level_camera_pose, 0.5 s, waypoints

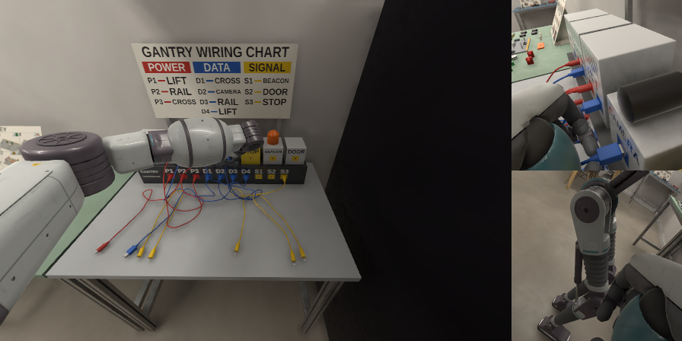R 471 593 -226, 0 100 -4, -100 0 2, 12, tips 24 36 133, 26 81 136, 8 54 93. L -132 472 672, 2 92 39, 100 0 -4, 0, tips 22 -43 133, 28 -71 135, 9 -56 78. Base. Head 0 37. Camera 605, 0 60 80, 100 0 0
R618648193500600496400500502012t500500500i500500500m500500500 L467618418502592539600500496000t500500500i500500500m500500500 B500500500 E500500

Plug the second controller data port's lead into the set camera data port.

R618648194500600496400500502011t500499500i500499500 L467618423502592540600500496000t504483492i503517490m500501500 E499500
